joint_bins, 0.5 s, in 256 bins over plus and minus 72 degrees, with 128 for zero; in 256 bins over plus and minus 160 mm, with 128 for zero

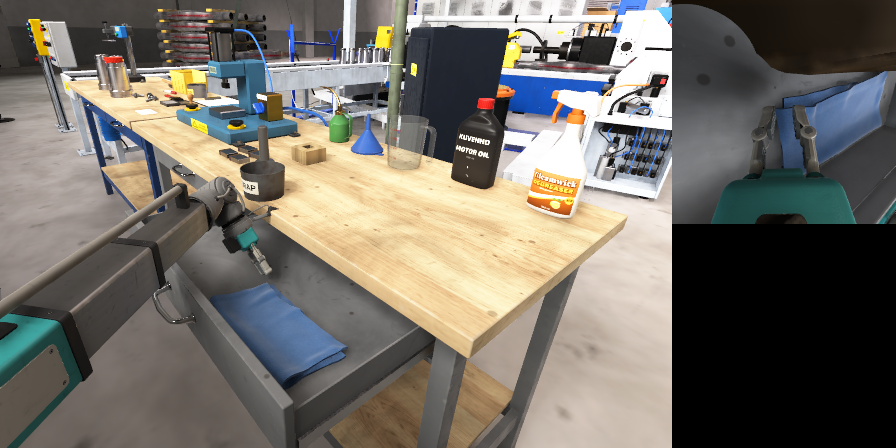R joints 50 153 151 -34 -98 37, 455 -649 785, -51 -25 -82, -86 6 51, 18. Torso joints 446. Camera -212 -296 1277, 68 -58 -45, -64 -77 2

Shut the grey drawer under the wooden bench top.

127 130 130 126 126 128 73 128
